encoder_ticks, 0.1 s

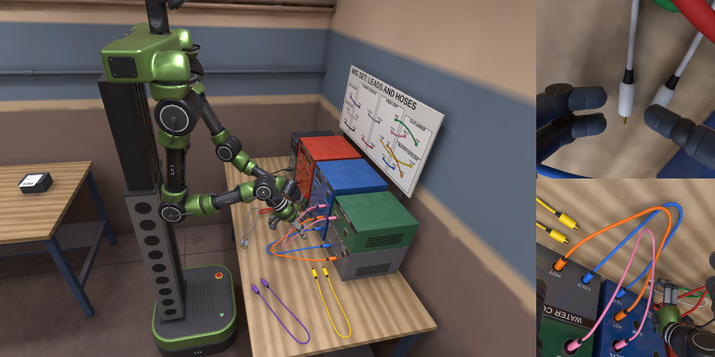R joints 13 -16 130 -8 -71 -142, 437 -282 261, 22 22 -95, -71 70 0, 126, tips 0 -75 146, 12 74 147, -12 74 147. L joints -28 24 44 -36 -39 -111, 589 -22 28, 3 -12 -99, 96 26 0, 26, tips 0 22 129, 12 -22 130, -12 -21 131. Torso joints 778. Base. Camera 164 -1067 1061, 19 80 -56, 98 -20 4
2196,1868,3527,1954,1236,430,126,0,-75,146,12,74,147,-12,74,147,1725,2324,2548,1634,1600,784,26,0,22,129,12,-22,130,-12,-21,131,778,0,0,2048

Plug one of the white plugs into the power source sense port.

2196,1868,3527,1954,1236,430,126,0,-75,146,12,74,147,-12,74,147,1723,2336,2513,1617,1618,812,23,0,21,128,12,-21,129,-12,-20,130,778,0,0,2048
